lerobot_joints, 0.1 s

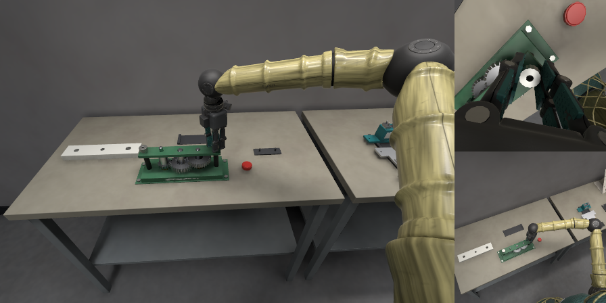R joints 111 37 65 100 104 76 127, 769 -142 138, 1 -1 -100, -94 -35 -1, 27. Torso joints 638. Base. Head -14 40. Camera 133 -22 646, 74 -19 -65, -25 -97 0
{"j1.pos": 111.1, "j2.pos": 37.5, "j3.pos": 65.0, "j4.pos": 99.7, "j5.pos": 104.0, "j6.pos": 76.1, "j7.pos": 126.8, "grip.pos": 24, "t1.pos": 638.4, "forward.pos": 0.0, "left.pos": 0.0, "turn_left.pos": 0.0, "pan.pos": -14.5, "tilt.pos": 40.3}

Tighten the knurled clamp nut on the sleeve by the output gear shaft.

{"j1.pos": 112.5, "j2.pos": 37.1, "j3.pos": 63.0, "j4.pos": 99.9, "j5.pos": 105.3, "j6.pos": 74.7, "j7.pos": 151.9, "grip.pos": 0, "t1.pos": 638.6, "forward.pos": 0.0, "left.pos": 0.0, "turn_left.pos": 0.0, "pan.pos": -14.4, "tilt.pos": 40.3}
